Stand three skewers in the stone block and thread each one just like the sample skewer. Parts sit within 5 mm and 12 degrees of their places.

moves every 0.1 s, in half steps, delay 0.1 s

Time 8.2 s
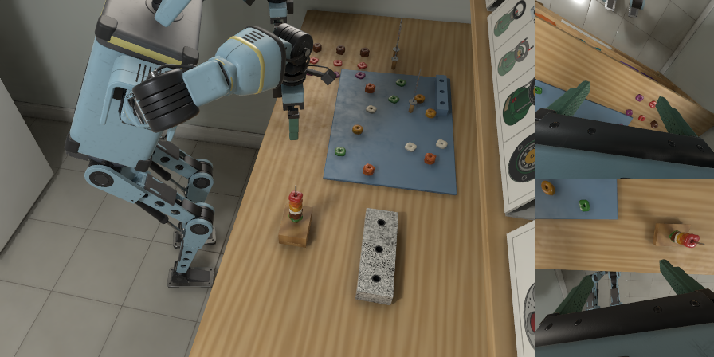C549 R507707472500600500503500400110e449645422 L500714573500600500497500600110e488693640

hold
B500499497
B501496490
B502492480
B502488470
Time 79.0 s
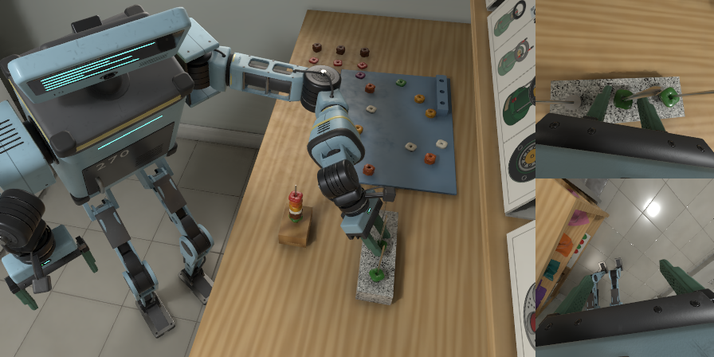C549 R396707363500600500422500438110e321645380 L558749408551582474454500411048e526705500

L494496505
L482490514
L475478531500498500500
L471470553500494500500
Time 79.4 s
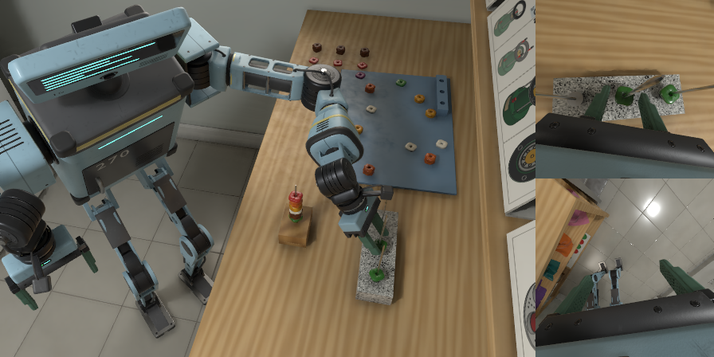C549 R396707363500600500422500438110e321645380 L556748409551582474454500411048e527705501

L475466574500488500500
L487466590501480502500
L502470602501476502500
L516474611500476500500e500484583
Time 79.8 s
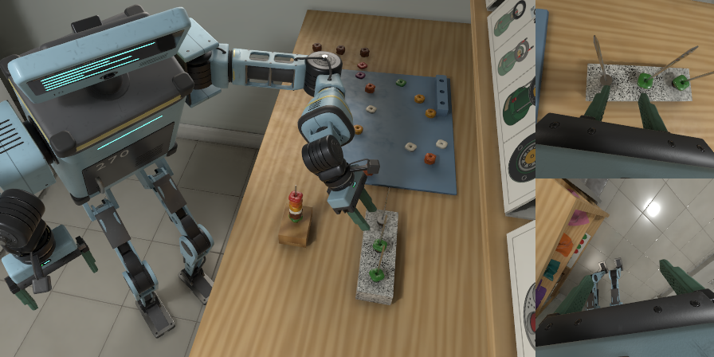C549 R396707363500600500422500438110e321645380 L551741425553582478462500407048e529703514

L523478616500474500500e495482588
L527482614501474502500e490486586
L529488611501474502500e485490581
L534488606500474500500
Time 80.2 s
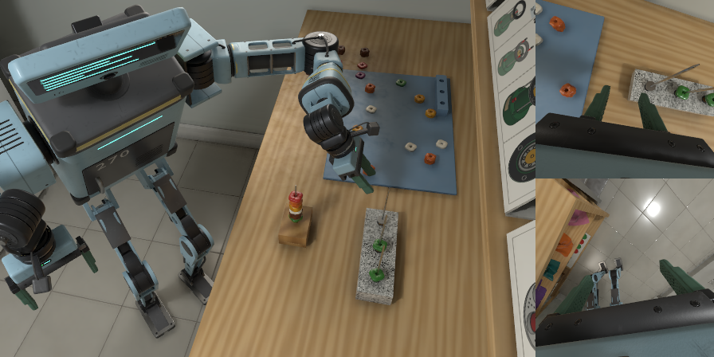C549 R396707363500600500422500438110e321645380 L557736452556582489482499402048e527699537

L537490604500474500500
L539490604501474502500
L536492603503476501500
L537494604502476499500
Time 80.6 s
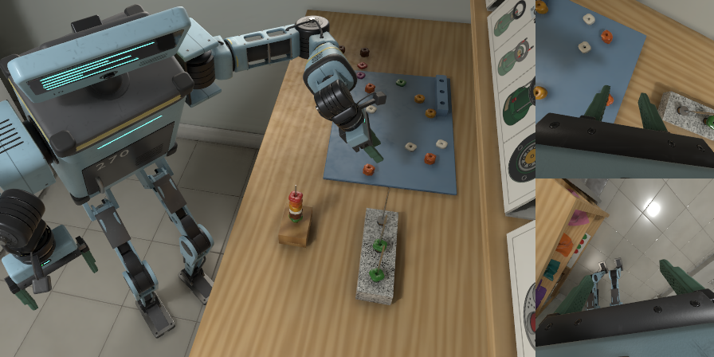C549 R396707363500600500422500438110e321645380 L565733475557582501502499400048e522697553

L537496604500476500500
L538500606500474500500
L536504607500474500500
L537504609500474500500
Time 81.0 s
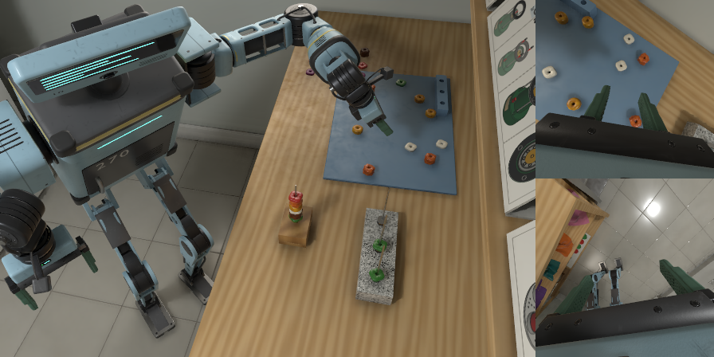C549 R396707363500600500422500438110e321645380 L573733498556582511520500402048e515695565

L538500606500474500500
L538498602500476500500e475498535
L537498600502476499500e478502527
L538500602502476499500e479500524
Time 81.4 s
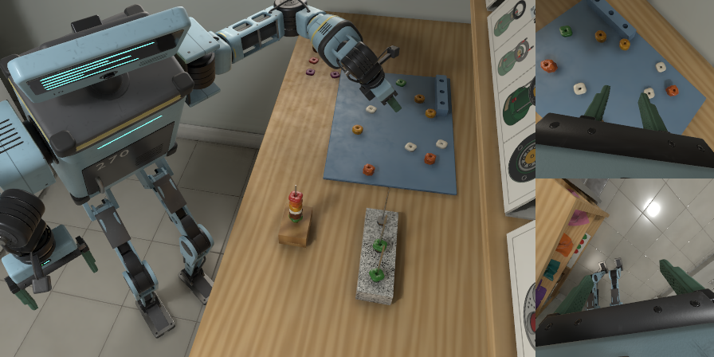C549 R396707363500600500422500438110e321645380 L582733521553582522539499408048e508695573

L538506602500476500500e484496517
L539510604500474500500e488498513
L537514604500474500500e491498509
L536516605500476500500e491500509
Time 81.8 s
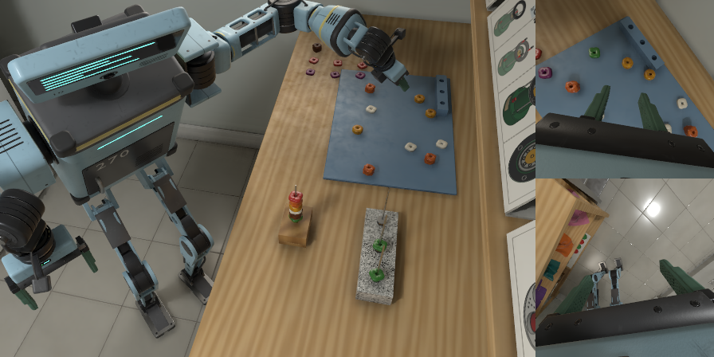C549 R396707363500600500422500438110e321645380 L591735544547582532556500417048e505694577

L535522604502476499500e496504505
L537530600502476499500
L534542584500476500500
L524554560500480500500
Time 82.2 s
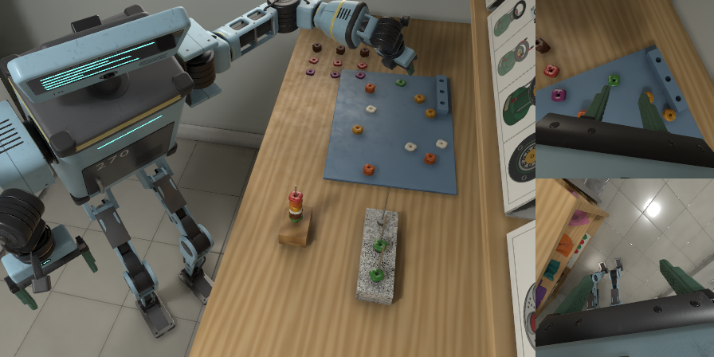C549 R396707363500600500422500438110e321645380 L598739564541582539569500427048e506695576

L512552537501486497500
L504542516502492499500
L500528504500496500500
hold
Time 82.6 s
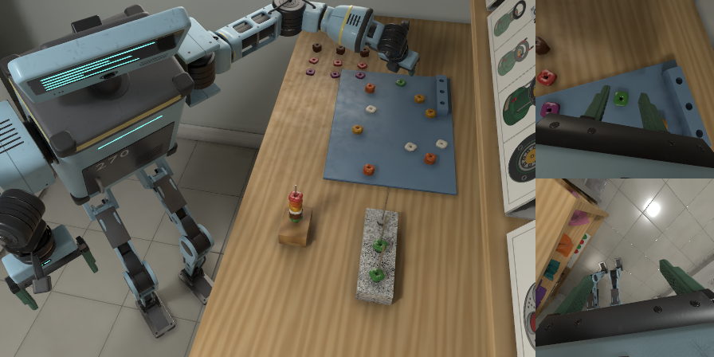C549 R396707363500600500422500438110e321645380 L601751574536582544577500436048e508696573

hold
hold
L500518500500496500500
L500536500500494500500
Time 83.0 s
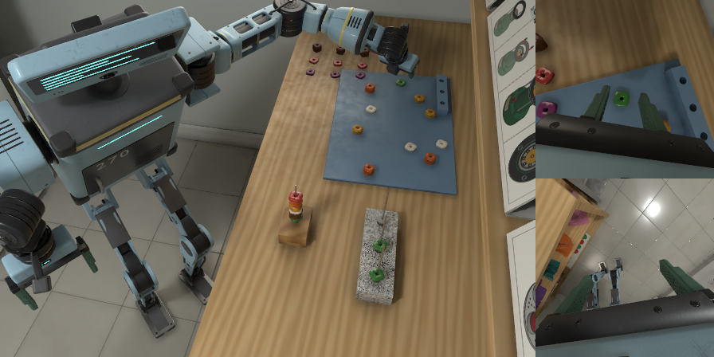C549 R396707363500600500422500438110e321645380 L601752574536582544577500436048e509696573

L502540499
L500534500
L500522500
L500512500
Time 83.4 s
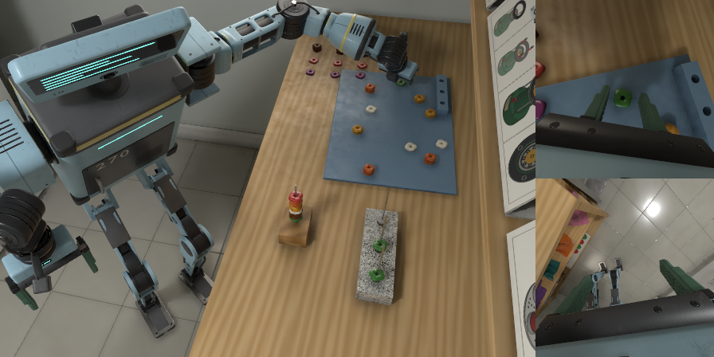C549 R396707363500600500422500438110e321645380 L602759574535582545579500438048e510696572

hold
L500502500
L500502500500500500476
hold
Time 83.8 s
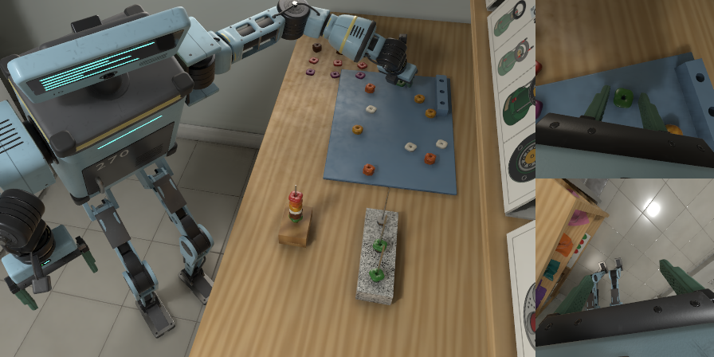C549 R396707363500600500422500438110e321645380 L601761574535582545579500438044e510697571

hold
hold
L500500500
L499486498
L499470494500502500500
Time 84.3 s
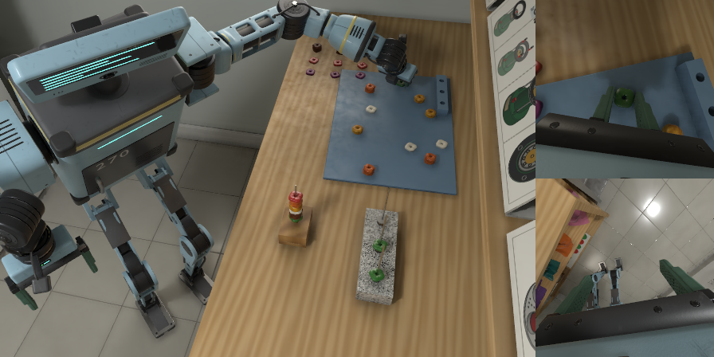C549 R396707363500600500422500438110e321645380 L601760574535582545579500438033e510696572

L496452479500508500500
L493440461500514500500
L486438437500520500500
L480444421500526500500
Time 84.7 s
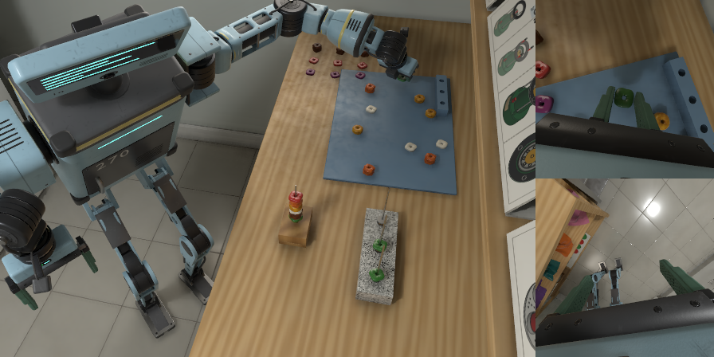C549 R396707363500600500422500438110e321645380 L600749567539582542573500432033e507695575

L477450415500528500500e494504510
L475454412500526500500
L475460407500526500500
L473466404501528502500
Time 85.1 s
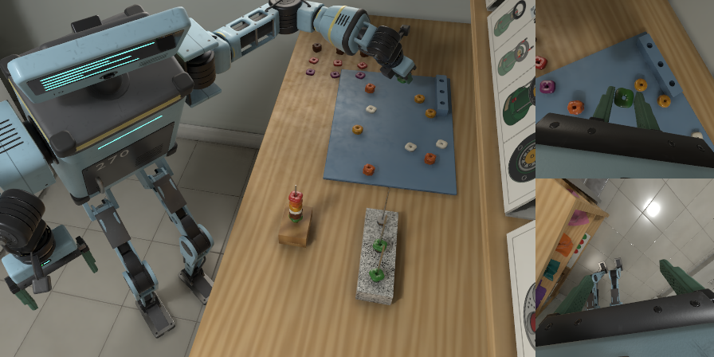C549 R396707363500600500422500438110e321645380 L595738548547582533558499419033e506695576

L473470402500526500500
L472470400500526500500
L472470400500528500500
L470472401498528501500
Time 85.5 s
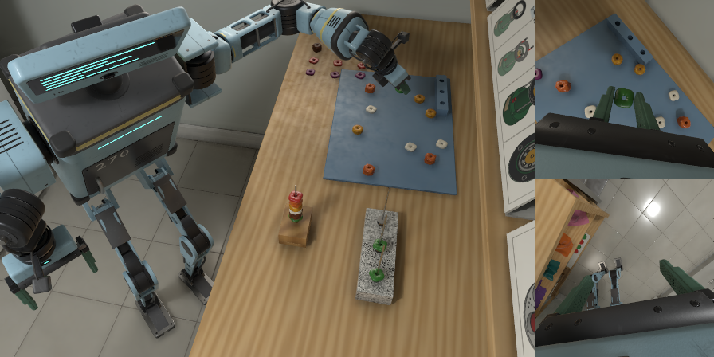C549 R396707363500600500422500438110e321645380 L588731526553582523540500408033e510695572

L471476403498526501500
L472478400501526502500
L474480401500526500500
L474482401500526500500
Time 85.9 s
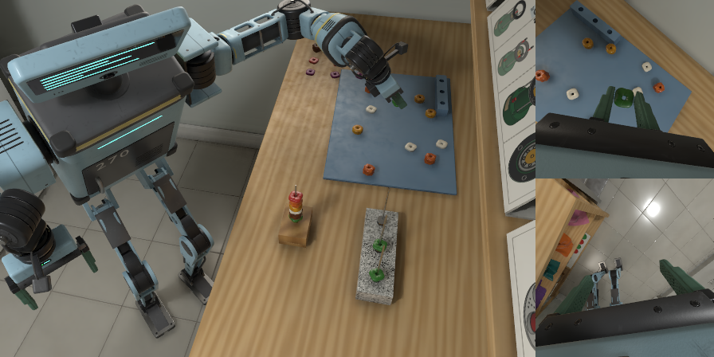C549 R396707363500600500422500438110e321645380 L581726504556582512521500402033e516695564

L473480399500528500500
L471480398500528500500
L468482402498526501500
L467486400500526500500e526494446
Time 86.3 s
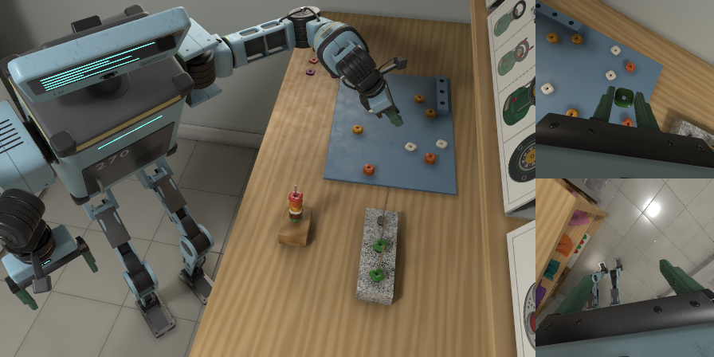C549 R396707363500600500422500438110e321645380 L575722483557582500500500400033e522696553

L468486397500528500500
L469484395500528500500
L472488396498526501500
L473492399498526501500
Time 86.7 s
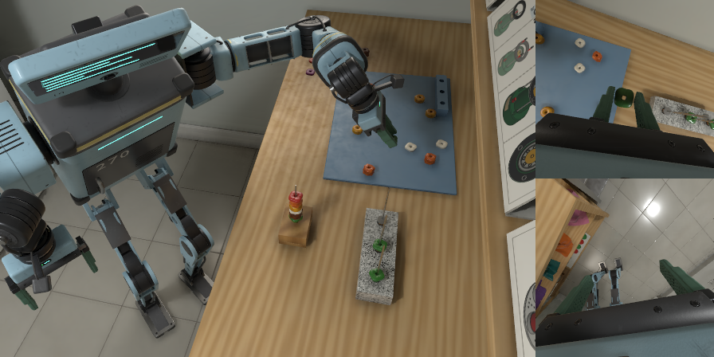C549 R396707363500600500422500438110e321645380 L568718460556582489480500402033e527695538

L479492401500528500500
L486490402499526498500
L490492411499522498500
L492494423500520500500
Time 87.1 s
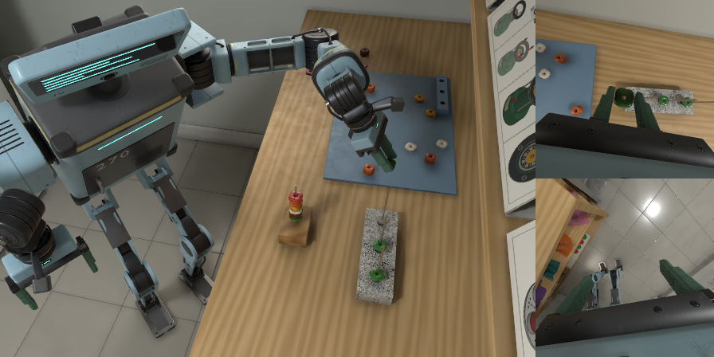C549 R396707363500600500422500438110e321645380 L564717441553582479463500407033e529694526

L497498445500512500500
L501502466497506499500e500496478
L501502484e500494491
L500500496
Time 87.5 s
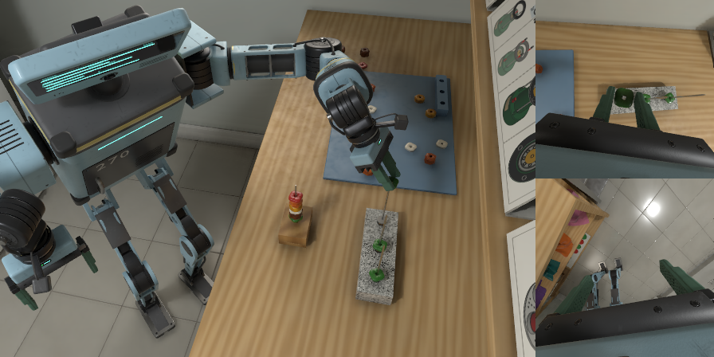C549 R396707363500600500422500438110e321645380 L563716427551582473454500411033e529694516

hold
hold
L498504501
L497508504
